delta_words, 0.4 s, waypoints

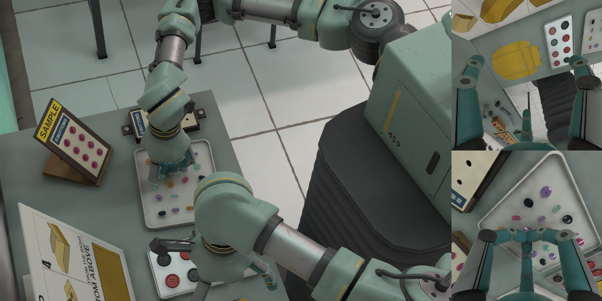R -65 1310 809, 0 100 0, 53 0 -85, 0, tips 0 -7 133, 6 4 134, -7 4 134. L 35 1091 472, 0 100 0, -48 0 88, 142, tips 0 82 147, 71 -41 147, -71 -41 147. Base. Camera 1331, 3 84 55, 100 -4 0

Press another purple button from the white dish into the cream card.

R down 11 tipaway 0 open 1t500505497i493496495m506496496 L right 0 B500500500
